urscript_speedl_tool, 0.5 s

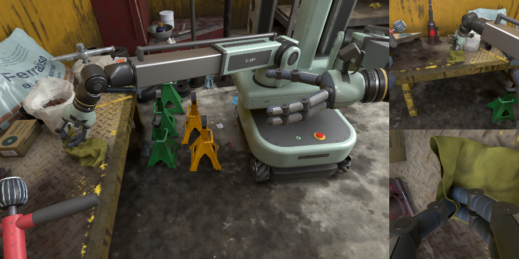R -420 509 516, -57 81 -13, 79 59 18, 0, tips 0 -5 146, 12 4 147, -12 6 148. L 147 265 388, -96 18 20, 20 0 98, 126, tips 0 75 145, 12 -74 147, -12 -74 147. Camera 1024, -3 68 73, 100 4 0

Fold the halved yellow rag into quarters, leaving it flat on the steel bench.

speedl(in_tool([0.010, 0.009, 0.002, -0.01, 0.00, -0.01]), a=5) # right
rq_move(255) # right
set_thumb([0.000, 0.000, 0.000]) # right
set_index([0.000, 0.000, 0.000]) # right
set_middle([0.000, 0.000, 0.000]) # right
speedl(in_tool([0.000, 0.000, 0.000, 0.00, 0.00, 0.00]), a=5) # left
rq_move(0) # left
set_thumb([0.000, 0.000, 0.000]) # left
set_index([0.000, 0.000, 0.000]) # left
set_middle([0.000, 0.000, 0.000]) # left
